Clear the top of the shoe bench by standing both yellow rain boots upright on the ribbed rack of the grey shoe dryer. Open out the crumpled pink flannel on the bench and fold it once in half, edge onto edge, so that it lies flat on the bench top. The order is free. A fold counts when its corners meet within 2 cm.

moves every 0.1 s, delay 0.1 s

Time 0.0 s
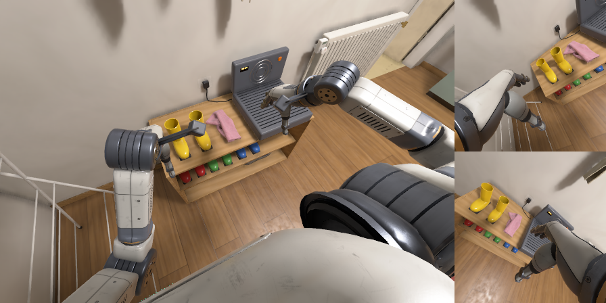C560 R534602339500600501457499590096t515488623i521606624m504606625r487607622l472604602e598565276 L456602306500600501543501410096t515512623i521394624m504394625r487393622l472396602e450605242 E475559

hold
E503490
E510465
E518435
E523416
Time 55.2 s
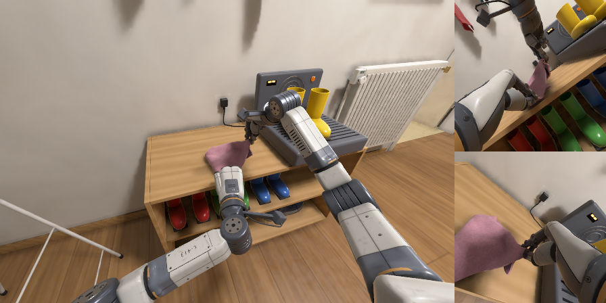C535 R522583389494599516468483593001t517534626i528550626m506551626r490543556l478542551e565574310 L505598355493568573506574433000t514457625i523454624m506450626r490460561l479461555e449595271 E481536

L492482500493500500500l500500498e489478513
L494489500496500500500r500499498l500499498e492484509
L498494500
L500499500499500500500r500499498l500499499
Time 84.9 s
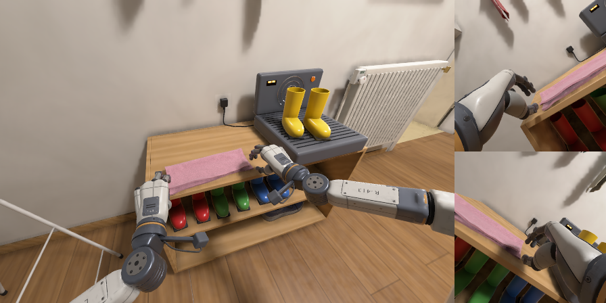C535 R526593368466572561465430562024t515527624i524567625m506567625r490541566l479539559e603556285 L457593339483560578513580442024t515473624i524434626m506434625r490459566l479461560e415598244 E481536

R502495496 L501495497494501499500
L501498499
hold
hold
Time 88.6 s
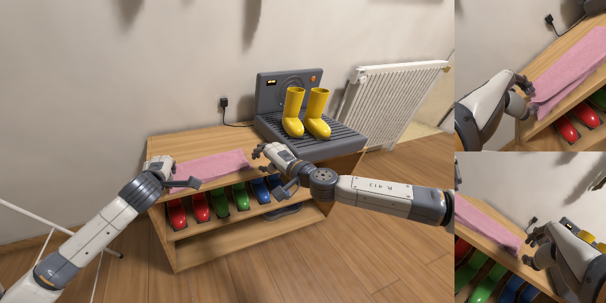C535 R527591365467574558464433565024t515527624i524567625m506567625r490541566l479539559e604554282 L456597354493590543515544411030t515475624i524431625m506431625r490459566l479461560e420588262 E481536

hold
hold
L500500499t500496500i500504500m500505500
L500501497
L500502497t500496500m500505500
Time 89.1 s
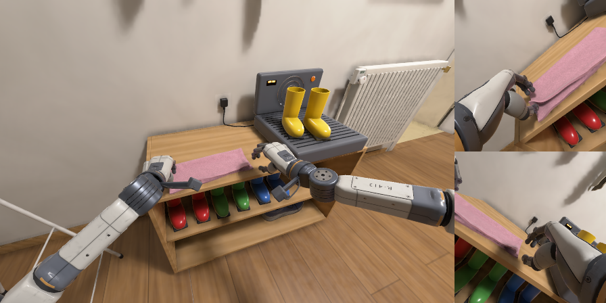C535 R527591365467574558464433565024t515527624i524567625m506567625r490541566l479539559e604554282 L456597354493589544515545412026t515474624i524433625m506433625r490459566l479461560e420588262 E481536

L500502497t500497500i500504500m500505500
L500501497t500497500m500505500
L500501497t500497500i500504500m500505500
L500501498t500497500i500504500m500505500
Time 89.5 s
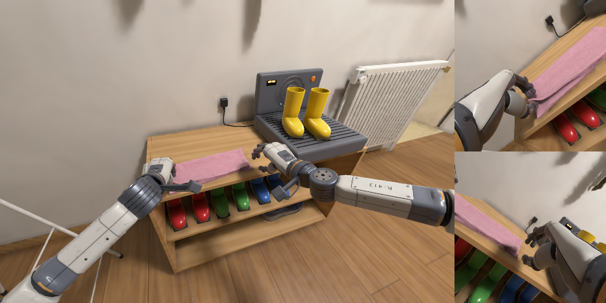C535 R527591365467574558464433565024t515527624i524567625m506567625r490541566l479539559e604554282 L456598352493589544515545412016t515470624i524437625m506439625r490459566l479461560e419588261 E481536

L501501498t500496500i500504500m500505500
L501501497i500504500m500506500
L500502497t500496500i500504500m500506499
Lt500496500i500504500m500506499
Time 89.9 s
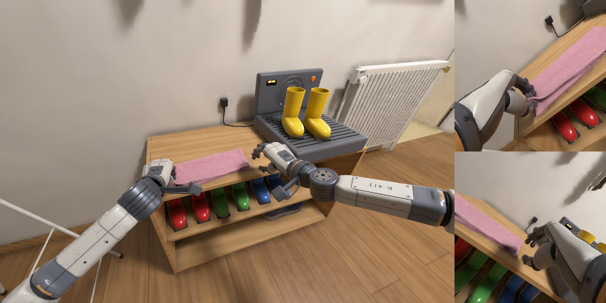C535 R527591365467574558464433565024t515527624i524567625m506567625r490541566l479539559e604554282 L457599351493589544515545412007t515466624i524442625m506446626r490459566l479461560e419589261 E481536

Lt500496500i500504500m500505500
Lt500496500i500505500m500505500
Lt500495500i500505500
Lt500493500i500505500
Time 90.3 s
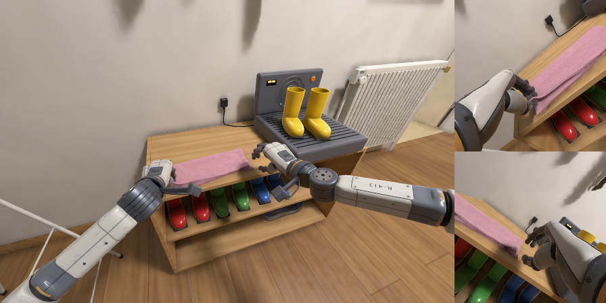C535 R527591365467574558464433565024t515527624i524567625m506567625r490541566l479539559e604554282 L457599351493589544515545412001t515464625i524447626m507450626r490459566l479461560e419589260 E481536

Lt500497499i499506499
Lt500489497i498504498m499506497
Lt502477492i497510496m498512494r500500498l500500498
Lt503466485i496513494m497516491r500500497l501500497
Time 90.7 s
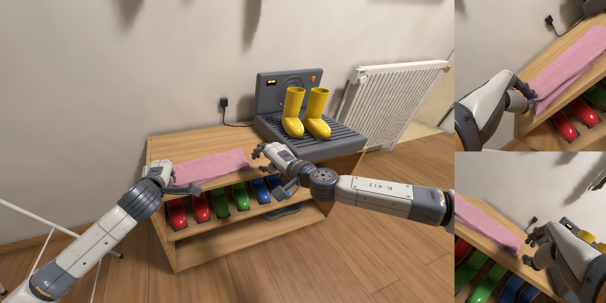C535 R527591365467574558464433565024t515527624i524567625m506567625r490541566l479539559e604554282 L457599351493589544515545412000t515465626i523451625m507451626r490459566l479461560e419589260 E481536

Lt504463482i496514493m497517489
Lt504463482m497515490r500500497l501499497
Lr500500497
Li497514493l500500498
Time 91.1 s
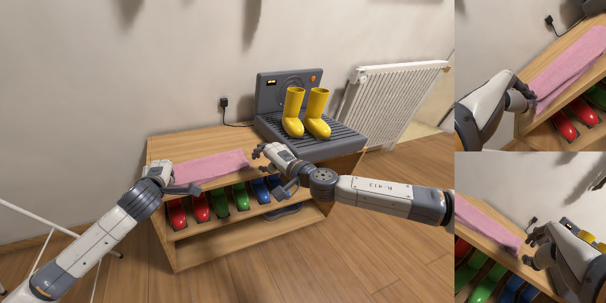C535 R527591365467574558464433565024t515527624i524567625m506567625r490541566l479539559e604554282 L457599351493589544515545412000t515463625i521452625m506454625r490459562l479460556e419589260 E481536

L501498499i498515493r500500497l500500498
L502495497i497515493l500500498e497496501
L503494494i495515493r500499497l500499498
L503497493l500499498
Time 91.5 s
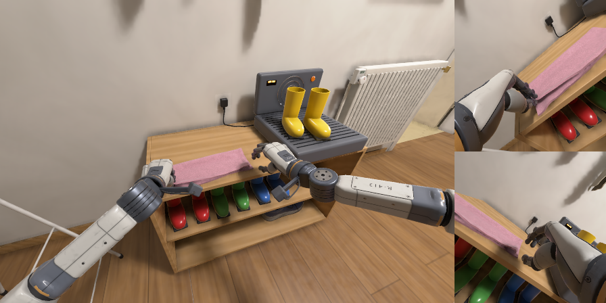C535 R527591365467574559464433565024t515527624i524567625m506567625r490541566l479539559e604554282 L457597350493589544515545412000t516462625i523451625m507454625r490460559l479460553e419588261 E481536

L503500493r500499498
L503501493l500499499
L502501494r499499499l500499499
L501501497
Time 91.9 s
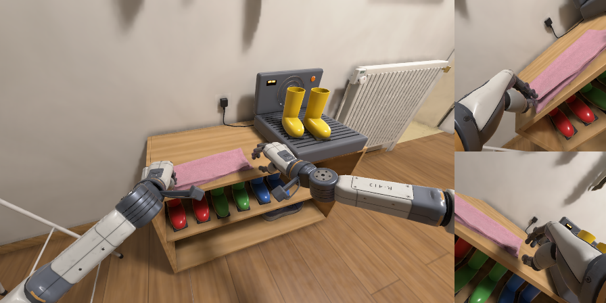C535 R527591365467574558464433565024t515527624i524567625m506567625r490541566l479539559e604554282 L459597347493589544515545412000t516462625i525451625m507455624r490459557l478459552e418589260 E481536

Lr499499499
Lr500499499
hold
L500497500
L501493500
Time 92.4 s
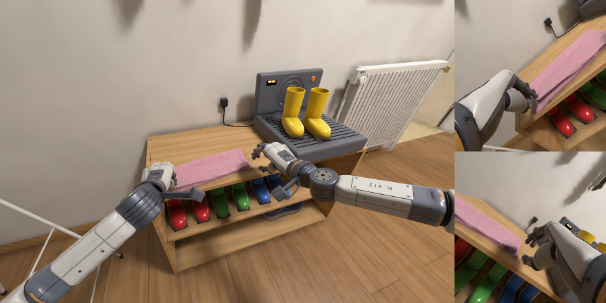C535 R527591365467574558464433565024t515527624i524567625m506567625r490541566l479539559e604554282 L459597347493590544515545412000t516462625i525451625m507455624r490457556l478458551e418589259 E481536

L501491500
L501492500
L501497499
L501504498
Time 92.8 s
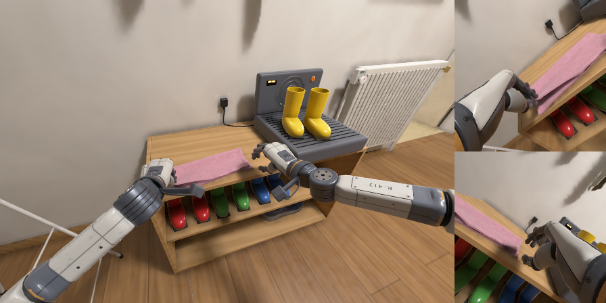C535 R527591365467574559464433565024t515527624i524567625m506567625r490541566l479539559e604554282 L459594347493589544515545412000t516462625i525451625m507455624r490457556l478458551e418588261 E481536

L501509498
L501510498t503465483
L500508498
hold
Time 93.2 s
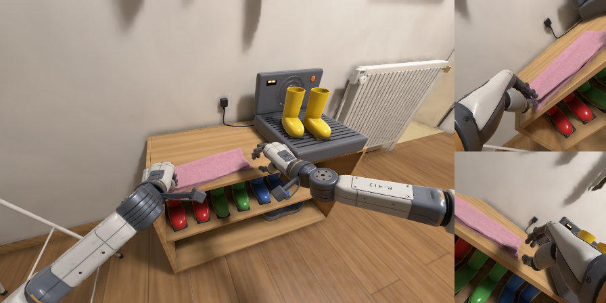C535 R527591365467574558464433565024t515527624i524567625m506567625r490541566l479539559e604554282 L459598346493590544515545412000t516462625i525451625m507455624r490457556l478458551e418589260 E481536

L500500500501501500500
hold
L500500500500500500500
Lt502468485i495512494m498510493r500500501
L500499501t500484493i498501498m499498497r500501504l501502502
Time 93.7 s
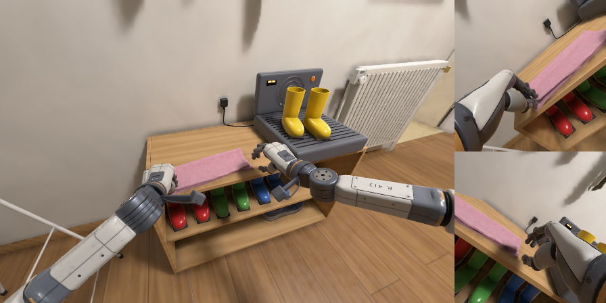C535 R527591365467574558464433565024t515527624i524567625m506567625r490541566l479539559e604554282 L459598346493589545514545412000t516462625i525451625m507455624r490457556l478458551e418590259 E481536

L500498502t499503498i500489500m500485501r500502508l501502506
Lt499511499i501487500m500482501r500501506l501502508
L500499501t499514501i501486500m500482502
L500498501t499510501i500492500m500490501r500500502
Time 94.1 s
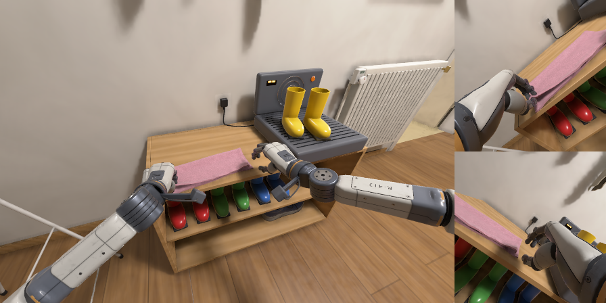C535 R527591365467574558464433565024t515527624i524567625m506567625r490541566l479539559e604554282 L459598346493589545514545412006t516463623i523441625m506442625r490459563l479461556e418590259 E481536

L500498502t500503501i500498500m500497501r500500502l500500501
Lm500501500
L500499501t500499500r500501501
Lr500501501
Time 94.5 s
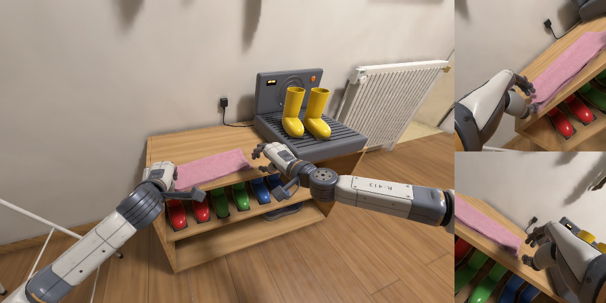C535 R527591365467574558464433565024t515527624i524567625m506567625r490541566l479539559e604554282 L459597347493589545514545412024t515473625i524434625m506433626r490459565l479461559e418589260 E481536

hold
hold
L502499495
L503498489
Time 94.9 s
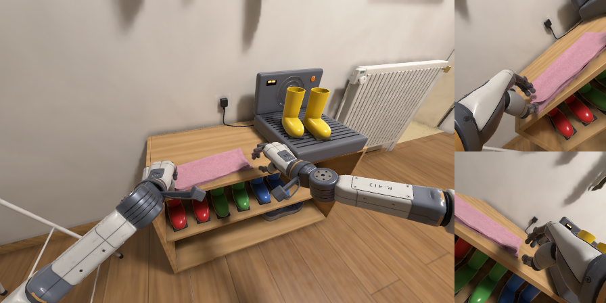C535 R527591365467574558464433565024t515527624i524567625m506567625r490541566l479539559e604554282 L459597347493589545514545412022t515472624i523435625m506434625r490460566l479461559e418589260 E481536

L503497485501500500500
L502495484502500501500
L498490482506500501500
L494486480509500501500e486500484
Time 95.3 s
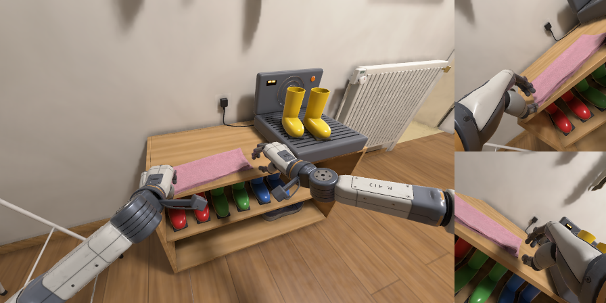C535 R527591365467574558464433565024t515527624i524567625m506567625r490541566l479539559e604554282 L461594340492588547514548413022t515472624i523435625m506434625r490460566l479461559e417590258 E481536

L492486482509500501500
L494488486507500501500
L496493492504500501500
hold
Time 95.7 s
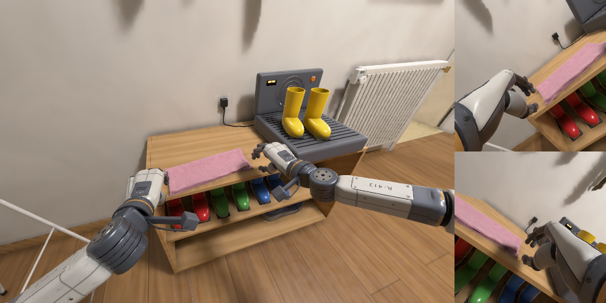C535 R527591365467574558464433565024t515527624i524567625m506567625r490541566l479539559e604554282 L458589333491581558513558420022t515472624i523435625m506434625r490460566l479461559e412590251 E481536

hold
hold
L502502512496499499500
L505504524492499499500
L508506537488498498500
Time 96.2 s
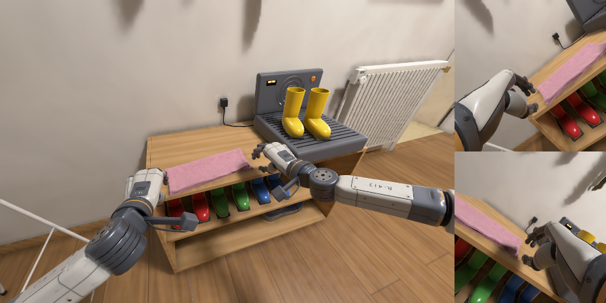C535 R527591365467574559464433565024t515527624i524567625m506567625r490541566l479539559e604554282 L458589335490582556514557419022t515472624i523435625m506434625r490460566l479461559e413590252 E481536

L509507545486498498500
L508509543486498498500
L506510534489499498500e520485525
L503513520494499499500
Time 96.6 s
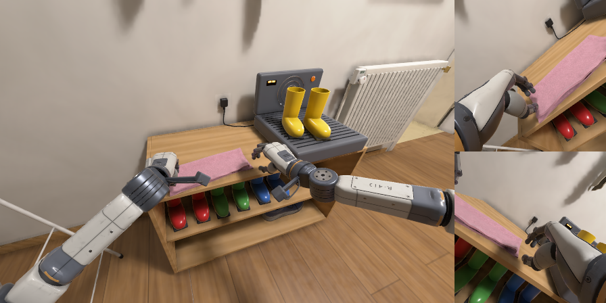C535 R527591365467574559464433565024t515527624i524567625m506567625r490541566l479539559e604554282 L461593352492592538517539410022t515472624i523435625m506434625r490460566l479461559e423585267 E481536

L501514509
L499512505
L498508506
L497505508
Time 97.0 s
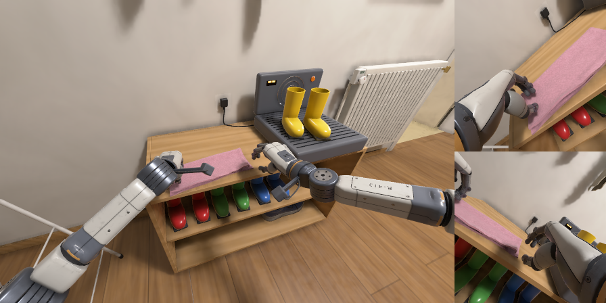C535 R527591365467574559464433565024t515527624i524567625m506567625r490541566l479539559e604554282 L462598358493594533519534408022t515472624i523435625m506434625r490460566l479461559e427584270 E481536

L496502510
L496500510
L497501509
L498501506
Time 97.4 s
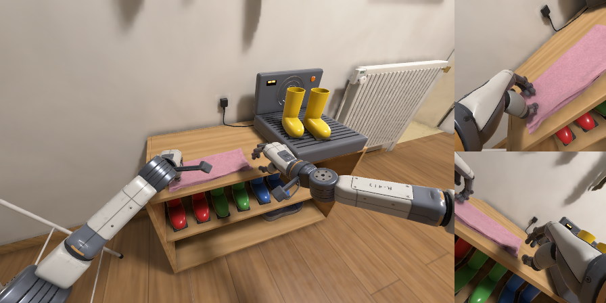C535 R527591365467574559464433565024t515527624i524567625m506567625r490541566l479539559e604554282 L460599361493594533518534408022t515472624i523435625m506434625r490460566l479461559e428583271 E481536

hold
hold
hold
R502494499498500499500t500487500i500512500m500513500 L500491500t501514500i500488500m500489500
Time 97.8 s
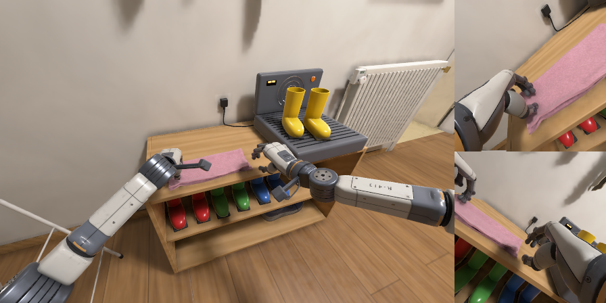C535 R527591365467574559464433565024t515527624i524567625m506567625r490541566l479539559e604554282 L460599363493594533519534408022t515471624i523435625m506434625r490460566l479461559e428583272 E481536

R503488497495500497500t500481500i500518500m500519500 L500481500t501525499i500480500m500481500
R504483494494500497500m500516500 L499473496t500523499
R505481493493500497500 L496471490500501500500t500510500m500490500
R505481493493500496500 L492472478501502500500t499500500e482491494
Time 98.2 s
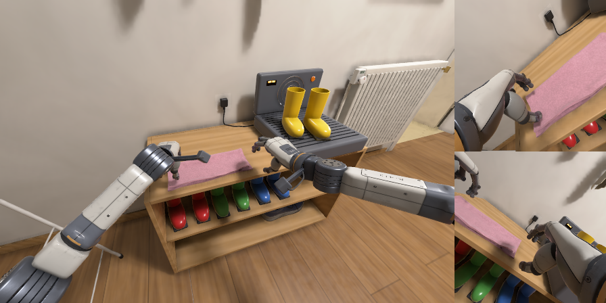C535 R529586364470579553461439569059t515510624i524584625m506584625r490541566l479539559e605553280 L460591361493594533518534408063t515494624i523416626m506416625r490460566l479461559e428580273 E481536

R505482493493500496500 L488475466501502500500
R506482493492500496500 L486478459501502500500t500498500
R506482493492500496500 L486480458500503500500
R505483493493500496500 L486480459500503500500
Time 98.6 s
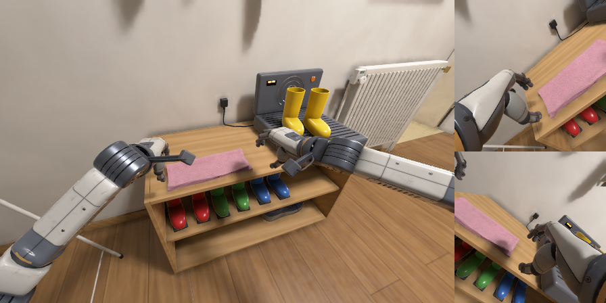C535 R531578360476586544458449575062t515508624i524585625m506585625r490541566l479539559e606551278 L455580347494593536515536408062t515492624i523415625m506415626r490460566l479461559e418578268 E481536

R505484494493499497500 L486481461500502500500
R504487495494499497500 L489485469500502500500
R502491496496500498500 L492490479
R501496498 L496495489
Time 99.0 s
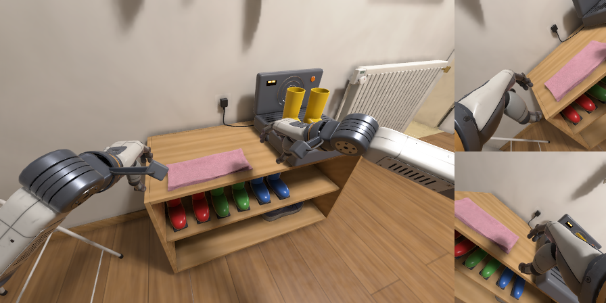C535 R534572357480591536455459579062t515508624i524585625m506585625r490541566l479539559e606550278 L450572332495593537512538408062t515492624i523415625m506415626r490460566l479461559e410577260 E481536

L499499496
hold
hold
hold
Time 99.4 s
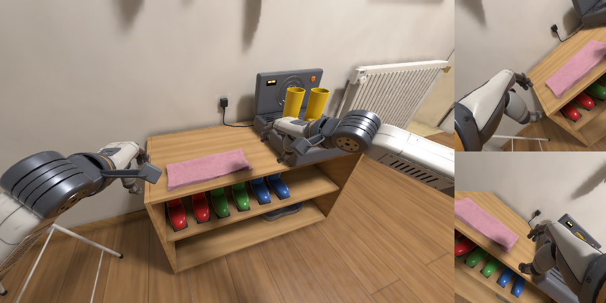C535 R534572357480591535455459580062t515508624i524585625m506585625r490541566l479539559e606550278 L449572330495593537512537408062t515492624i523415625m506415626r490460566l479461559e408577259 E481536

hold
hold
hold
hold
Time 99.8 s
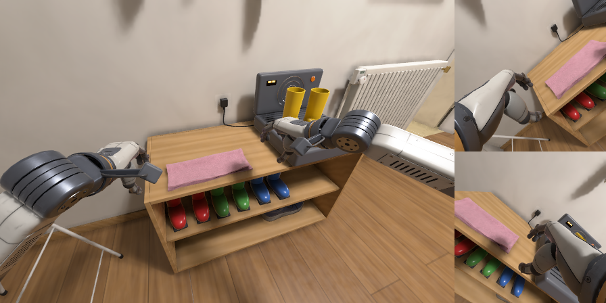C535 R534572357480591535455459580062t515508624i524585625m506585625r490541566l479539559e606550278 L449572330495593537512537408062t515492624i523415625m506415626r490460566l479461559e408577259 E481536

hold
hold
hold
hold
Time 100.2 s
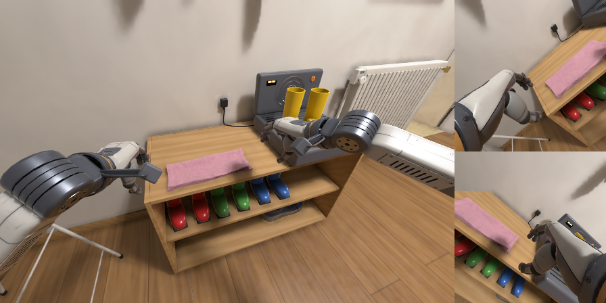C535 R534572357480591535455459580062t515508624i524585625m506585625r490541566l479539559e606550278 L449572330495593537512537408062t515492624i523415625m506415626r490460566l479461559e408577259 E481536

done
